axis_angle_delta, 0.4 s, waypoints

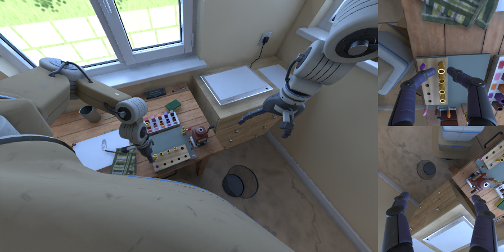R 390 -123 298, 0 0 -100, 0 100 0, 126, tips 0 -74 146, 0 74 147. L 211 277 75, 0 0 -100, 73 69 0, 22, tips 0 20 146, 0 -18 146. Base. Camera 82 27 671, 50 20 -84, 37 -93 0

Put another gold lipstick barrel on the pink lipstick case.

right position: 0.0 0.0 0.0; rotation: 0.72 -0.69 0.02 0.1
left position: 0.1 -0.1 -0.1; rotation: 0.70 0.71 0.00 1.3; gripper: 2.7; thumb: 0.0 0.2 0.0; index: 0.0 -0.3 0.0
base: 0.0 0.0 0.0
